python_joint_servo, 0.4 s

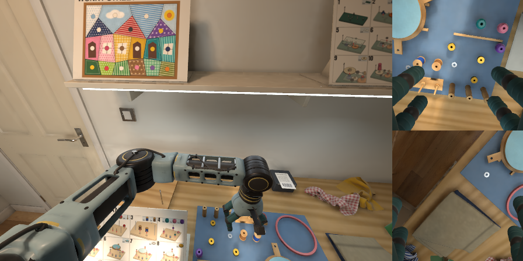R joints 88 94 -90 113 90 -88 -41, 374 -440 324, 1 0 -100, 50 87 1, 112, tips 19 -66 131, 19 66 131, -19 66 131, -19 -66 131. L joints 77 17 -84 95 78 -93 12, 427 -2 283, 0 0 -100, -43 90 0, 69, tips 19 43 131, 19 -42 131, -19 -42 131, -19 43 131. Torso joints 844. Base. Head 23 31. Camera 129 35 787, 79 33 -52, 39 -92 0
right.servo_j([1.539, 1.641, -1.568, 1.970, 1.563, -1.538, -0.723])
right.gripper.move(0.112)
right.move_thumb(0.019, -0.066, 0.131)
right.move_index(0.019, 0.066, 0.131)
right.move_middle(-0.019, 0.066, 0.131)
right.move_ring(-0.019, -0.066, 0.131)
left.servo_j([1.337, 0.293, -1.465, 1.651, 1.355, -1.621, 0.211])
left.gripper.move(0.069)
left.move_thumb(0.019, 0.043, 0.131)
left.move_index(0.019, -0.042, 0.131)
left.move_middle(-0.019, -0.042, 0.131)
left.move_ring(-0.019, 0.043, 0.131)
torso.move(0.844)
base.move(0.000, 0.000, 0.000)
head.move(0.398, 0.549)

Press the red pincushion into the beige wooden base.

right.servo_j([1.540, 1.645, -1.567, 1.975, 1.563, -1.539, -0.721])
left.servo_j([1.338, 0.296, -1.464, 1.658, 1.356, -1.623, 0.213])
left.move_thumb(0.019, 0.042, 0.131)
left.move_index(0.019, -0.043, 0.131)
left.move_middle(-0.019, -0.043, 0.131)
base.move(0.082, -0.014, -0.055)
